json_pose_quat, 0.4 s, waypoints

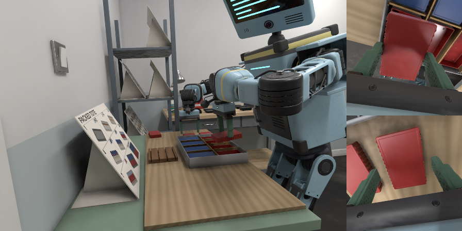R 422 -227 59, -1 0 -100, 100 1 -1, 86. L 332 125 134, -11 -2 -99, 11 -99 1, 69. Base. Camera 610 909 344, -8 -98 -16, -99 9 -5
{"right": {"position": [0.422, -0.227, 0.059], "rotation": [0.002, -0.704, -0.710, 0.003], "gripper": 0.086}, "left": {"position": [0.332, 0.125, 0.134], "rotation": [0.006, 0.997, 0.056, -0.054], "gripper": 0.069}, "base": [0.000, 0.000, 0.000]}

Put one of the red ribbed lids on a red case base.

{"right": {"position": [0.422, -0.227, 0.054], "rotation": [0.002, -0.704, -0.710, -0.001], "gripper": 0.084}, "left": {"position": [0.323, 0.132, 0.096], "rotation": [-0.034, 0.999, 0.020, -0.020], "gripper": 0.061}}
